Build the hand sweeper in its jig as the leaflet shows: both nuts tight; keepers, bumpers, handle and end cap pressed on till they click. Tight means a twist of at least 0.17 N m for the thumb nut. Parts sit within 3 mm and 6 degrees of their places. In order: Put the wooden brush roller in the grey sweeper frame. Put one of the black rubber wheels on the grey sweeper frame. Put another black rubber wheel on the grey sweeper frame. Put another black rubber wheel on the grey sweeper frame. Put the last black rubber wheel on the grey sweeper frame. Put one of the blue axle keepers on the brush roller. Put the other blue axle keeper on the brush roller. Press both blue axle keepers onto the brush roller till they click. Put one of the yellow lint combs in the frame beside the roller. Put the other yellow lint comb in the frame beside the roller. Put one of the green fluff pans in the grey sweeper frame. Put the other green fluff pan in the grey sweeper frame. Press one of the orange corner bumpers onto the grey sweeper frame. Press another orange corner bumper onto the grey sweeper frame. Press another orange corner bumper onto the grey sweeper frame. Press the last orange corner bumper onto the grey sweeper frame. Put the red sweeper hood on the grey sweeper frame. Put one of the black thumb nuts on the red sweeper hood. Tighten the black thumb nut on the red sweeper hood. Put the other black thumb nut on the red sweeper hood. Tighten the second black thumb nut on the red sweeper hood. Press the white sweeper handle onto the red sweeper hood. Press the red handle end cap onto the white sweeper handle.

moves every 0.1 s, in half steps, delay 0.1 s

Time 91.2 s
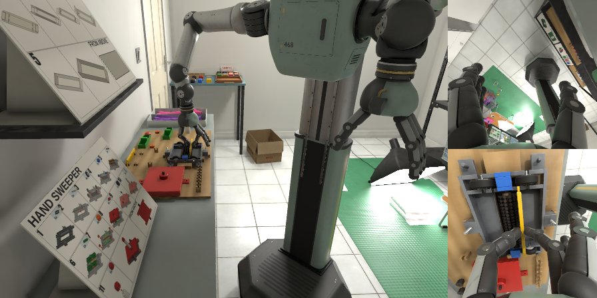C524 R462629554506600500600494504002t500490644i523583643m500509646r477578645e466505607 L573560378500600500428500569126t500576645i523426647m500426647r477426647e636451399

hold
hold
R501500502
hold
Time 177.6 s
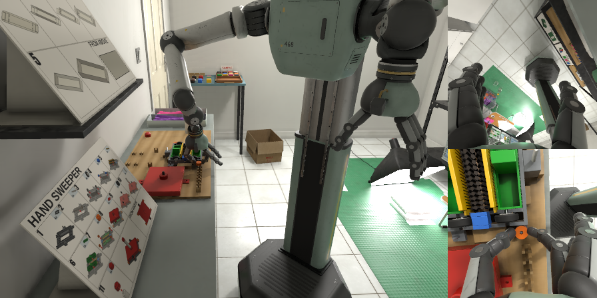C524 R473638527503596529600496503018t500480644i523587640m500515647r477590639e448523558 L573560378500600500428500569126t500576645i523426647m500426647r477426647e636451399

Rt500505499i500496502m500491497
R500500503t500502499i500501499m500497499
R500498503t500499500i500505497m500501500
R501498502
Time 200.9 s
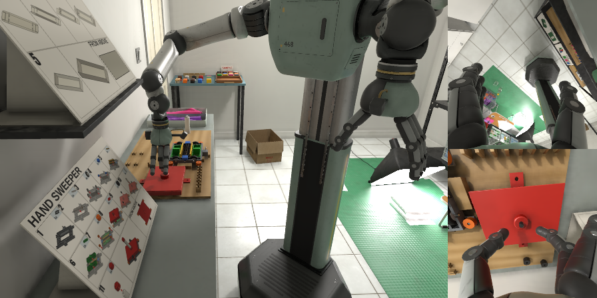C524 R442628497501600493504493400047t500467645i523603629m500531646r477602629e450523569 L573560378500600500428500569126t500576645i523426647m500426647r477426647e636450399

R501514502
hold
R500500500
hold
hold
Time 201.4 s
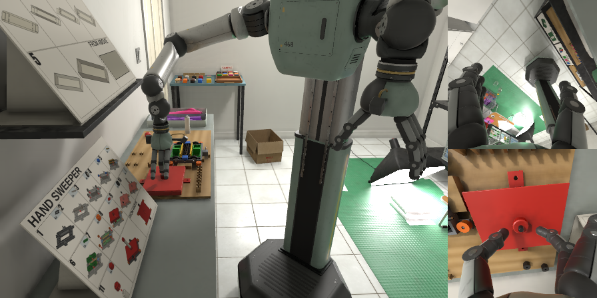C524 R442631497500600493504493400047t500467645i523603629m500531646r477602629e450525567 L573560378500600500428500569126t500576645i523426647m500426647r477426647e636451399

hold
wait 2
R503512503t500503500m500497500
R501526504t500504499i500499501m500494499
R501526504t500515496i500497503m500478494r500496503
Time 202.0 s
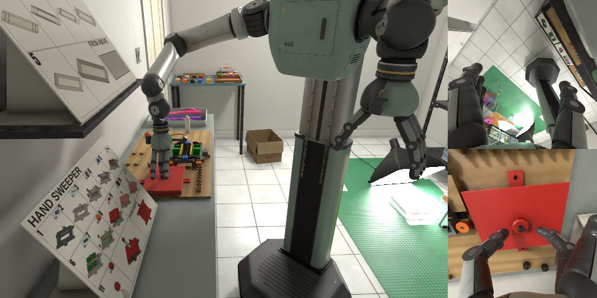C524 R442632497500600493504493400046t500467645i523603629m500531646r477602629e451525567 L573560378500600500428500569126t500576645i523426647m500426647r477426647e636450399

R500516500t500502500i500499500m500499500r500500499
R501508502t500507499i500499500m500491498r500499501
Rt500496502i500502498m500510503r500503498
Rt500496502
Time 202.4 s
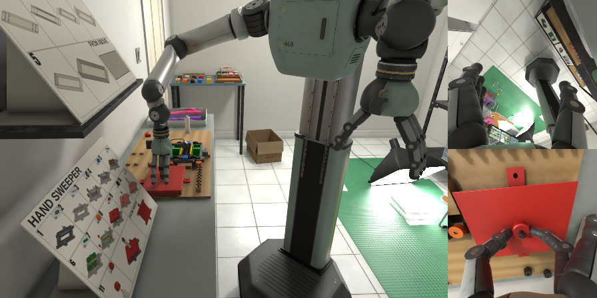C524 R442636497500600493504493400031t500474644i523601631m500522645r477601630e451527566 L573560378500600500428500569126t500576645i523426647m500426647r477426647e636450399

Rm500509503
Rm500503501
Rt500499500
Rm500498499
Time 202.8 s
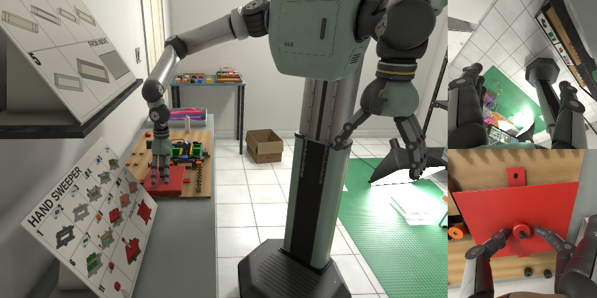C524 R442636497500600493504493400040t500470645i523603629m500528646r477603629e451527566 L573560378500600500428500569126t500576645i523426647m500426647r477426647e636450399

Rt500500499
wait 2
R501502502t500504500m500497500
R503502503t500505500m500496500
R503502503m500496500
Rt500504500m500496500
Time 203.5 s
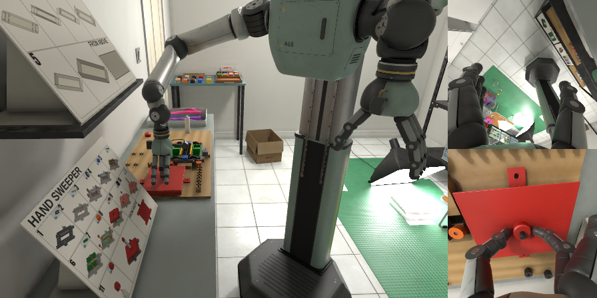C524 R442636498500600493504493400034t500473645i523603629m500525646r477603629e451528566 L573560378500600500428500569126t500576645i523426647m500426647r477426647e636450399

Rt500504500m500496500
Rt500504500m500501500
Rt500504500m500501500
Rt500502500i500499501m500494499
Rt500508497i500495504m500484495r500497503
Rt500513495i500494505m500476491r500494505
